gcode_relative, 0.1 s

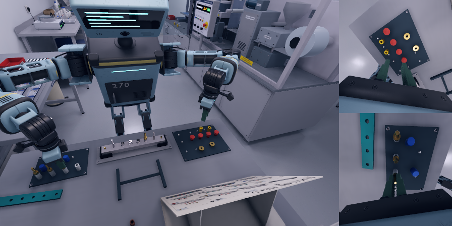R 472 -327 62, 0 0 -100, -97 -25 0, 7. L 433 319 152, 0 0 -100, 71 -70 0, 32. Base. Camera 947 -57 657, -73 27 -63, 30 95 6

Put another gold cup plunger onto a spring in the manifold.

T1 G91 G1 X0.0 Y0.0 Z14.0 A0.0 B0.0 C0.0 S0.0
